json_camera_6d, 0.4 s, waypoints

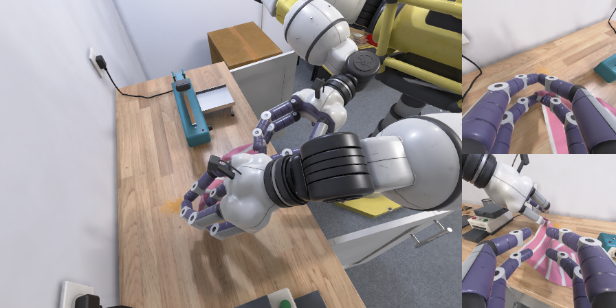R 103 4 608, -73 68 -7, -61 -60 52, 32, tips 29 -29 234, 29 29 234, -29 29 234, -29 -29 234. L -76 124 559, -67 30 68, 22 -79 57, 0, tips 29 7 235, 29 -12 235, -29 -11 235, -29 13 235. Camera 1469, -8 -60 -79
{"right": {"position": [0.103, 0.004, 0.608], "rotation": [-0.307, -0.421, -0.853, -0.611, -0.601, 0.516], "gripper": 0.032, "thumb": [0.029, -0.029, 0.234], "index": [0.029, 0.029, 0.234], "middle": [-0.029, 0.029, 0.234], "ring": [-0.029, -0.029, 0.234]}, "left": {"position": [-0.076, 0.124, 0.559], "rotation": [-0.712, -0.533, -0.457, 0.224, -0.789, 0.571], "gripper": 0.000, "thumb": [0.029, 0.007, 0.235], "index": [0.029, -0.012, 0.235], "middle": [-0.029, -0.011, 0.235], "ring": [-0.029, 0.013, 0.235]}}

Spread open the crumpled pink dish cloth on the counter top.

{"right": {"position": [0.095, 0.075, 0.597], "rotation": [-0.275, -0.449, -0.850, -0.614, -0.598, 0.514], "gripper": 0.033, "thumb": [0.029, -0.029, 0.234], "index": [0.029, 0.029, 0.235], "middle": [-0.029, 0.029, 0.235], "ring": [-0.029, -0.029, 0.235]}, "left": {"position": [-0.076, 0.123, 0.558], "rotation": [-0.709, -0.535, -0.459, 0.224, -0.789, 0.573], "gripper": 0.000, "thumb": [0.029, -0.024, 0.218], "index": [0.029, 0.031, 0.211], "middle": [-0.029, 0.032, 0.210], "ring": [-0.029, -0.031, 0.211]}}
